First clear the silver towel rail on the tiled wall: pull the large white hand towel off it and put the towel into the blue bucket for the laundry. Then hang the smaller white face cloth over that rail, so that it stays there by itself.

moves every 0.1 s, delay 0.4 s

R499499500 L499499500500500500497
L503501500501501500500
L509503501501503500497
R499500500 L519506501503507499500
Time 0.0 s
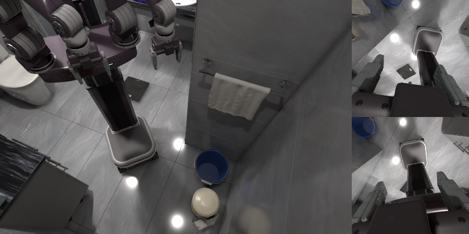C559 R424646379500600500407499462094e371554405 L489658409499600500408500461094e452554441

L530510501505511498497
L540513502506514498500
L546515502506517498497
L548515502507517497500
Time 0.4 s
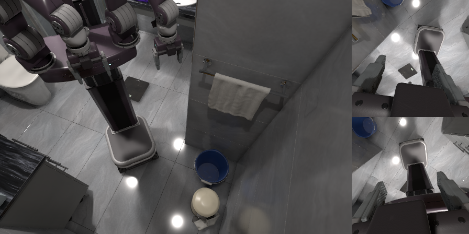C559 R424646379500600500407499462094e371554405 L492659409499600502406500465088e454554440

L548515502507517497497
L548515502507518497500
L549515503508518497497
L549515502508517496500
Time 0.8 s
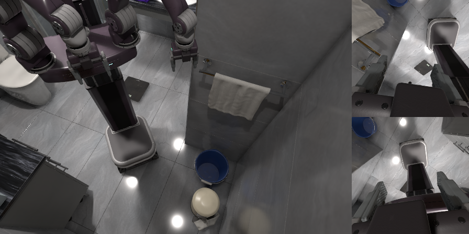C559 R424646379500600500407500462094e371554405 L510665410502599510401503486082e467559432

L548515502507517496500
L546515503507516497500
L544515504507514498500
L537515505506510500500
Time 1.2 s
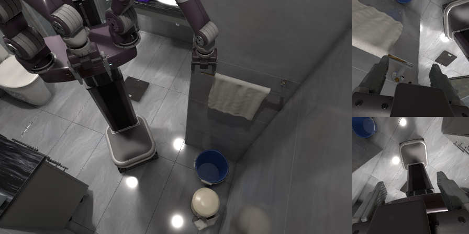C559 R424646379500600500407499462094e371554405 L532672410508598520401505513076e482568425

L530515507505506501500
L521512507504502501500
L513508505503501500500
L506504503
